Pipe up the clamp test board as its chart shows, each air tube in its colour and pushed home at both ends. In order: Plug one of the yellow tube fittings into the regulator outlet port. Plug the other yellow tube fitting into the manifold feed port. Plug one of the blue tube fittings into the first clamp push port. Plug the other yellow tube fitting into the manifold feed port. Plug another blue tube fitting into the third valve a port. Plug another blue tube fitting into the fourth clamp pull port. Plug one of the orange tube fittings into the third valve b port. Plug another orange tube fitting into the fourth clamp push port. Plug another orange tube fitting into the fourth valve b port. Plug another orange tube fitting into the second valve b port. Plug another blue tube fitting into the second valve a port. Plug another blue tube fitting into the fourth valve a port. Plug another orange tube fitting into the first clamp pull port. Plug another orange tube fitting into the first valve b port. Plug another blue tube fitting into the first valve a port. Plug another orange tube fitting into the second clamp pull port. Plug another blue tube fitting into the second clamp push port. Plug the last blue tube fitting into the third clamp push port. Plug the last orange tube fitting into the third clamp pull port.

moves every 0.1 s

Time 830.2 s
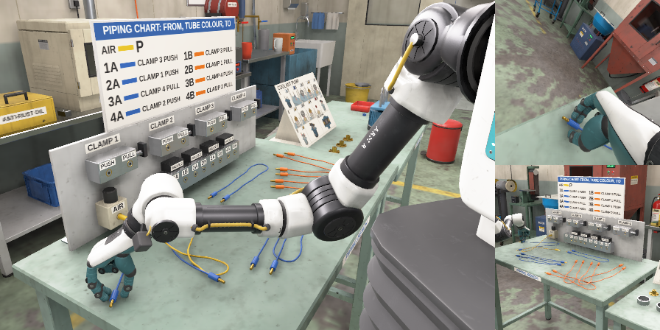C522 R437629399500600500400500493019t515529624i523563625m507561625r490540566l478539559e541586407

Rt500504500i500496500m500495500
Rt500505500i500496500m500495500
Rt500505500i500496500m500495500
Rt500506500i500496500m500495500
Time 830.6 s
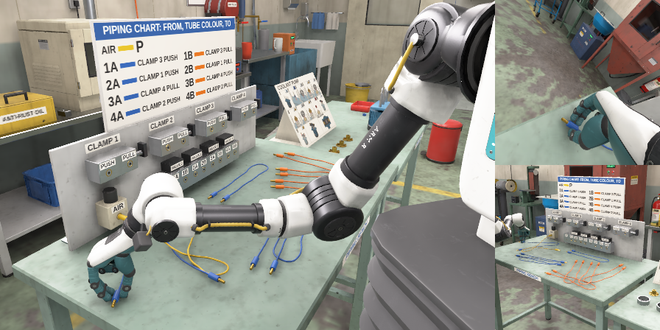C522 R437629399500600500400500493011t515530625i523558625m507556626r490540566l478539559e541586407

Rt500502499i500496500m500499499
Rt500502499i500496500m500500499
hold
Rt500512498i499498499m499495499r500500499
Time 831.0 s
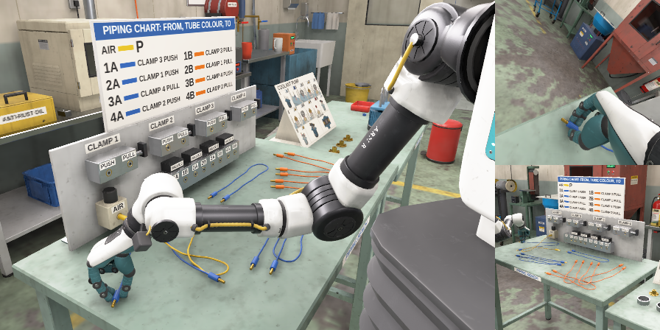C522 R437629399500600500400500493010t515530625i524555626m507555625r490540566l478539559e541586407

Rt501520495i499495498m499491497r500500497l500500497
Rt502525492i498492496m499489495l501500497
Rt502523492r500500497
Rr500500497l501501498
